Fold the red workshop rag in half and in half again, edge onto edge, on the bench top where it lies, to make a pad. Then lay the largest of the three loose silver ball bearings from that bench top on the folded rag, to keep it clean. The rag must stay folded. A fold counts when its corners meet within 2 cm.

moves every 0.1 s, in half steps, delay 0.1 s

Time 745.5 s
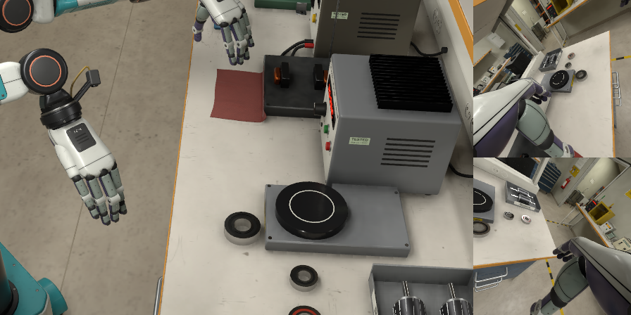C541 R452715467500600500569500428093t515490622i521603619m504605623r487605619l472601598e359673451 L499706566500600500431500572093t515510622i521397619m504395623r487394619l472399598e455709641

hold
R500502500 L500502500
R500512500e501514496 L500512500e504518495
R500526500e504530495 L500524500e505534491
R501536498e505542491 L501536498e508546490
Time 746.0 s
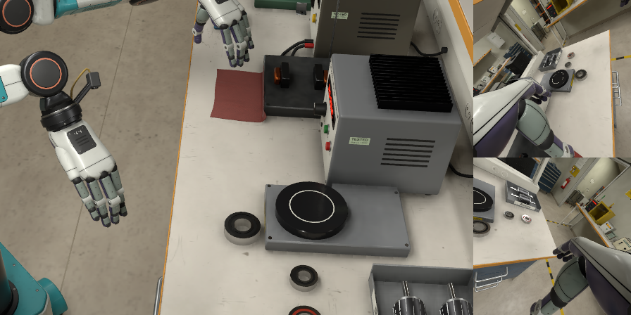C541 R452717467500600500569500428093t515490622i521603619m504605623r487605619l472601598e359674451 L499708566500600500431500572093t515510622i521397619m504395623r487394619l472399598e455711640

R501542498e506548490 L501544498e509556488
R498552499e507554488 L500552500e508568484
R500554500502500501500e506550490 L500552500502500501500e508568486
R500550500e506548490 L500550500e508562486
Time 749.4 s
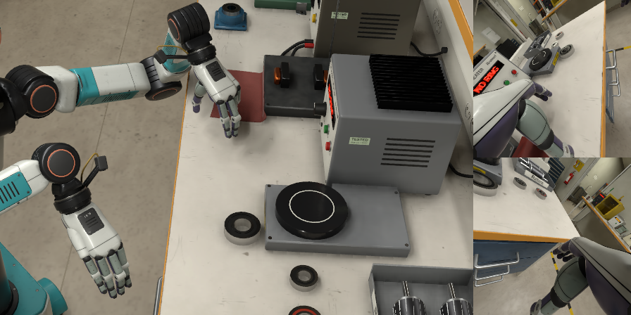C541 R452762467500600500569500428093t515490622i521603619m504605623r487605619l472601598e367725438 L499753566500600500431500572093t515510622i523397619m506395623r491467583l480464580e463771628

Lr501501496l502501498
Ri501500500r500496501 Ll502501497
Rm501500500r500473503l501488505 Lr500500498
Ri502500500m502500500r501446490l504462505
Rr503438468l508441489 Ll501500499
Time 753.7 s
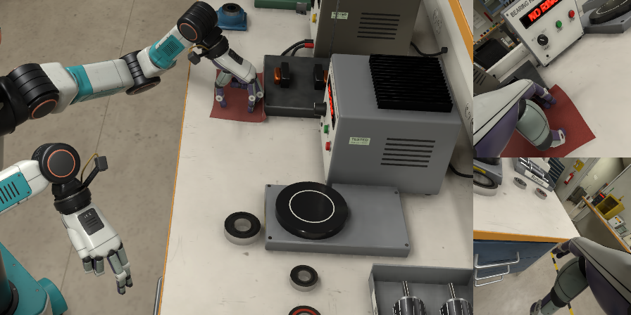C541 R452762467500600500569500428093t515490622i523603619m506605623r492532579l482532571e367725438 L513764595499599490401500514050t515485622i524420623m506420623r492468578l482467570e448777641

L464500467e495494507
L459500452499502502500e496482511
L462500438e507474505
L471500431e519470496
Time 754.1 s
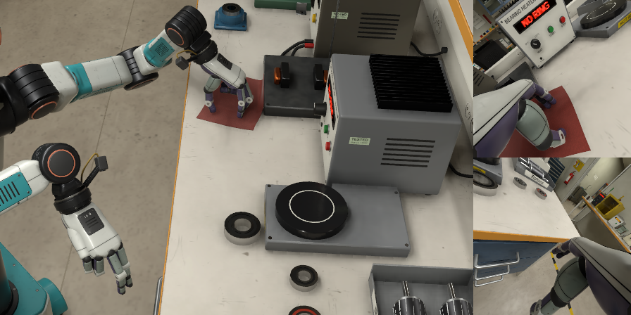C541 R452762467500600500569500428093t515490622i523603619m506605623r492532579l482532571e367725438 L505764588499599490401500515050t515485622i524420623m507420623r492468578l482467570e447774644

L481500426e527464491
L486500426500502500500m499500499e530460488
L491500424e530450488
L493500424497502501500e533448481
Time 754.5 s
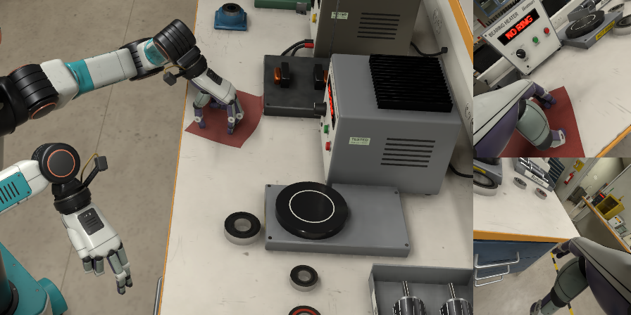C541 R452762467500600500569500428093t515490622i523603619m506605623r492532579l482532571e367725438 L501764572499600490401500515050t515485622i524420623m507420623r492468578l482467570e452766642

L495498425497502501500e535446477
L497498424e534440472
L497498424500502500500t500497500m500501500r500501499
L497498426t500492499i499502500m500503500r500501497l501501498
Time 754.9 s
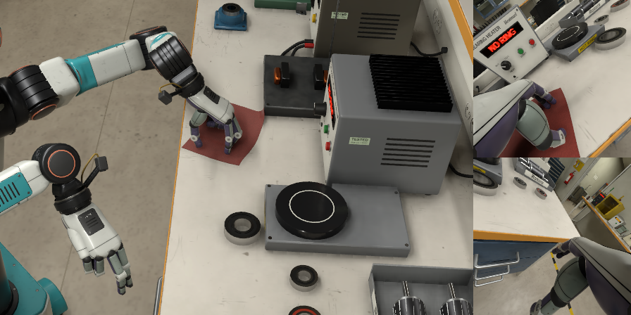C541 R452762467500600500569500428093t515490622i523603619m506605623r492532579l482532571e367725438 L500764555498599490401500517050t515485622i524420623m506420622r492468578l482467570e460753637

L499500431t501487498i499505500m500506500r500501496l502501496
L499500437498502499500t500503501i500500499m501499501r499500500l500500501
L498498454t500507501i500498500m501496501
L499500470m501494501l500499502
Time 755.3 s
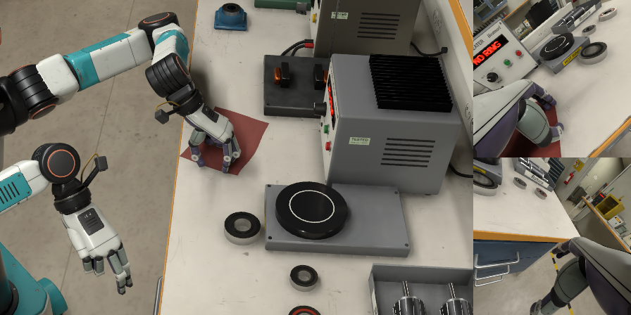C541 R452762467500600500569500428093t515490622i523603619m506605623r492532579l482532571e367725438 L499764540498600490402500518038t516476621i523423623m506424622r492469576l482468568e466740629

L499500487i500499500m500496500r500500501l501499501
hold
hold
hold
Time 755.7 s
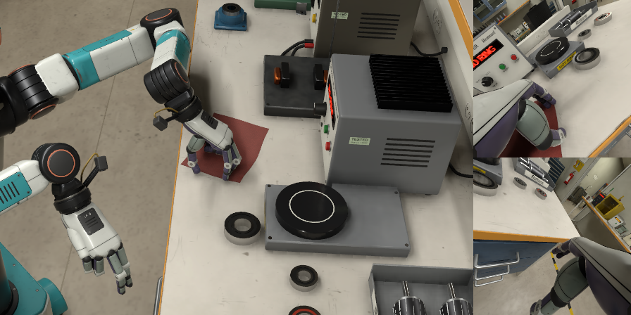C541 R452762467500600500569500428093t515490622i523603619m506605623r492532579l482532571e367725438 L499764536498599490402500518050t515484622i523420623m507419623r491469579l482468570e468736626

L500490500
L502480505
L509478531500506500500m500501500
L516484560500512500500
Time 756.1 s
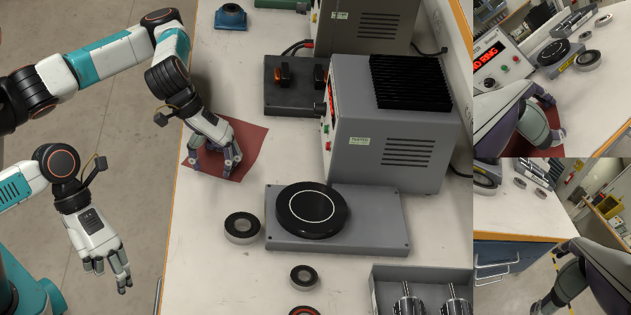C541 R452762467500600500569500428093t515490622i523603619m506605623r492532579l482532571e367725438 L500761537498599490402500519051t515484622i523420623m506418623r491469579l482468570e467736626

L519500567505514498500
L516512558508514495500m500501500
L509518533508510495500
L502516511
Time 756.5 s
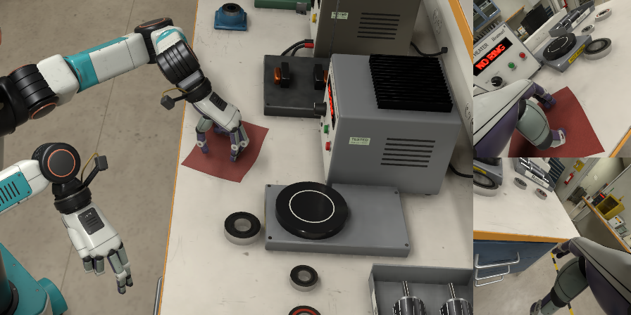C541 R452762467500600500569500428093t515490622i523603619m506605623r492532579l482532571e367725438 L503762550499600494404501528050t515485622i523420623m506419623r491469579l482468570e463747634

L498510499
L499504497
L498502493500498500500
L498502484500496500500
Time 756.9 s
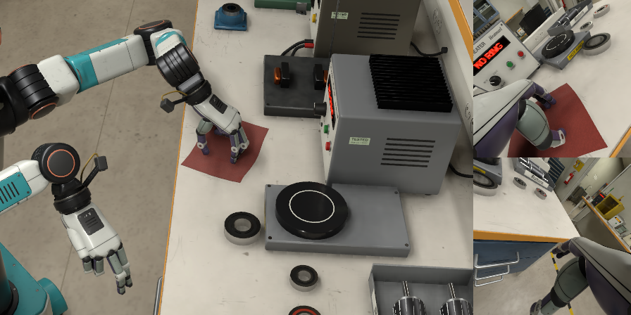C541 R452762467500600500569500428093t515490622i523603619m506605623r492532579l482532571e367725438 L503764550500600495404502529050t515485622i523420623m506420623r491469579l482468570e462749635

L496500471500494500500
L495500462500494500500
L495500457498492499500
L493500457498492499500
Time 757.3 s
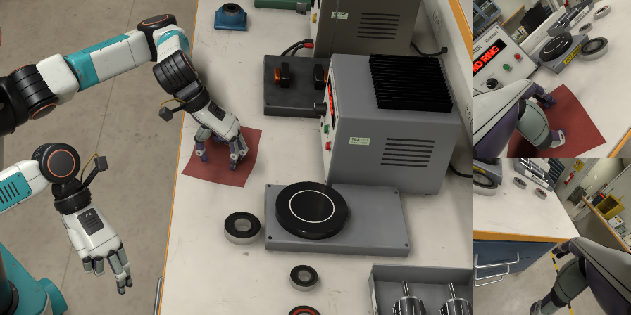C541 R452762467500600500569500428093t515490622i523603619m506605623r492532579l482532571e367725438 L503764543500600495403501525050t515485622i523420623m506420623r491469579l482468570e465743631

L494500455500492500500
L494500455500492500500
L494500459500494500500t501501500
L497500464498494499500
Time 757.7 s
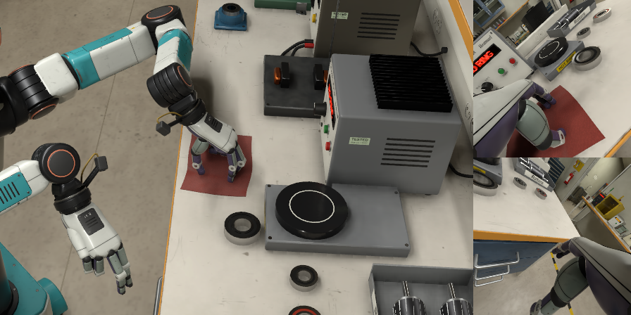C541 R452762467500600500569500428093t515490622i523603619m506605623r492532579l482532571e367725438 L501764534500600495402501519050t515485622i523420623m506420623r491469579l482468570e468733624

L497500473
L496500483500498500500
L496500494500498500500
R500498500 L499500497
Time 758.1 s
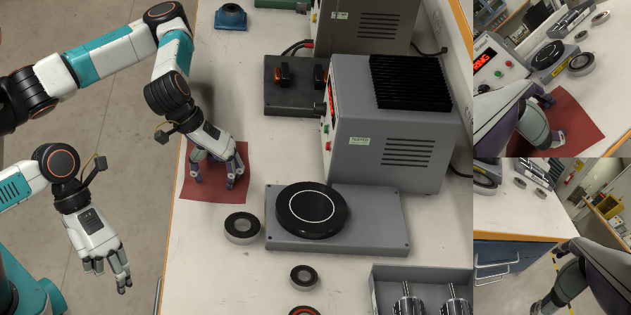C541 R452762467500600500569500428093t515490622i523603619m506605623r492532579l482532571e367725438 L501764529500600495401501517051t515485622i523420623m506420623r491469579l482468570e470728618

hold
L502500501
R502498501t500502500i500499501m500498500 L502498501t501500500
R507486509501494498500t500505500i500496502m500495500 L502488501
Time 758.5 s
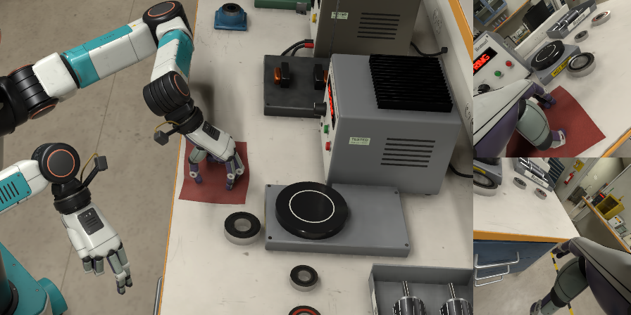C541 R452762467500600500569500428093t515490622i523603619m506605623r492532579l482532571e367725438 L501764528500600495401501516051t515486622i523420623m506420623r491469579l482468570e470727618

R515470521503488499500t500509500i500493502m500492500 L499476504
R531458538505482498500t500510500i500491503m500490500 L497466514498498499500t499499500
R544454551506478496500t500511500i500490502m500489500 L499464525497496501500
R553460561506476496500t500511500i500492502m500489500 L502468544496494500500
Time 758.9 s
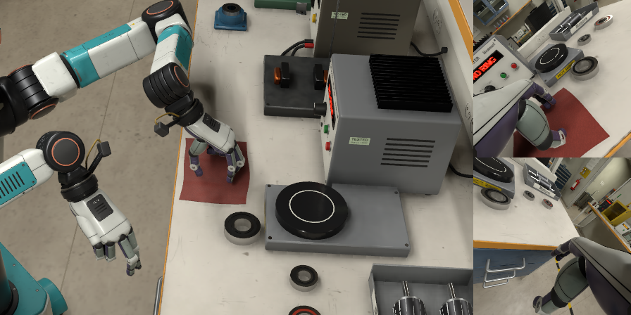C541 R458756472501600503576501435080t515500622i523595622m506595623r492532579l482532571e369723440 L501759530500600494401501515051t515485622i523420623m506420623r491469579l482468570e470726619

R558466565506474496500t500511500i500491501m501489500 L500474560496494500500
R561474571506472496500t500509500i500492501m501490500 L501482569496494500500
R561482571507472494500t500506500i500495500m500495500 L501488569497494501500
R563490569508474495500t500504500i500497500m500497500 L501496569497494503500
